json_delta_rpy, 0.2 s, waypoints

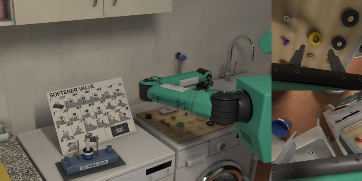R 461 -334 215, 0 0 -100, 0 100 0, 110. L 556 101 70, -1 0 -100, -92 -39 1, 58. Base. Camera -1030 911 869, 90 -25 -37, -26 -97 2

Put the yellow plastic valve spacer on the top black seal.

{"right": {"position": {"x": -0.1, "y": -0.1, "z": 0.0}, "rotation": {"roll": 0.0, "pitch": -0.1, "yaw": 0.0}}, "left": {"position": {"x": 5.9, "y": -11.8, "z": -5.5}, "rotation": {"roll": -0.1, "pitch": -0.7, "yaw": 0.5}}}
